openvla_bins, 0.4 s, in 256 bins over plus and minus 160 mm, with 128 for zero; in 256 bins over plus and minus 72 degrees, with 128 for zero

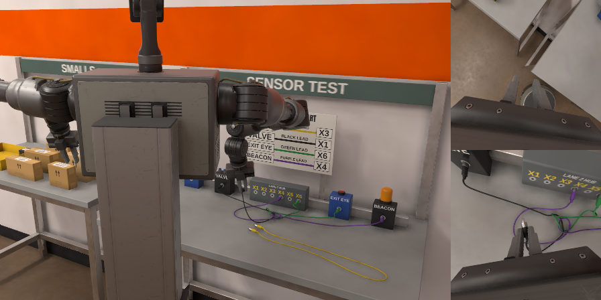R 74 159 1703, 15 81 56, 99 -11 -12, 11. L -591 37 1584, 8 80 59, 100 -3 -9, 28. Base. Camera 760, 1 -96 -29

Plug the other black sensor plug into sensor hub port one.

142 125 157 133 153 145 1 128 128 128 128 128 128 64 128 128 128
